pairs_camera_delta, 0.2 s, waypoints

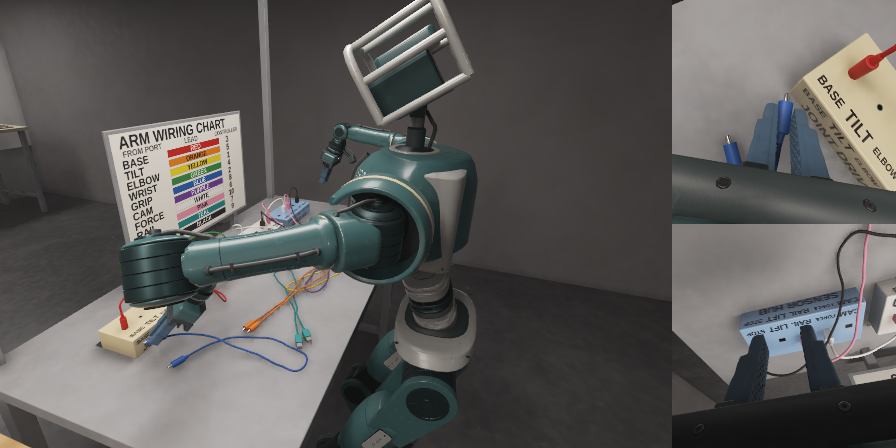R -48 -180 1473, -35 81 46, -33 35 -87, 30. L -387 240 787, -65 75 12, -38 -45 81, 12. Base. Camera 598, 3 -92 -39

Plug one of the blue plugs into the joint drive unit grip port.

R: position x=+0 y=+0 z=+0 rotation rx=+0.1 ry=+0.0 rz=-0.1 | L: position x=+14 y=-34 z=+0 rotation rx=+10.9 ry=-9.3 rz=-0.9 grip=-12 | base forward=+0 left=+0 turn_left=+0.0
